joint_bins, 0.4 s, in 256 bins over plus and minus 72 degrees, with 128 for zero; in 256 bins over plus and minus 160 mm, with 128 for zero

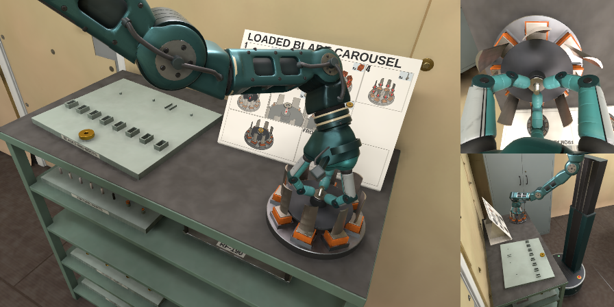R joints 50 40 44 -40 -80 -92, 358 -436 68, 0 0 -100, 66 75 0, 23, tips 0 -22 136, 17 10 136, -16 9 137. Torso joints 827. Base. Camera -165 -396 523, 77 22 -59, 30 -95 4

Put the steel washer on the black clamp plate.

128 128 129 128 127 127 40 128 125 129 131 131 130 126 131 130 128 128 128 128
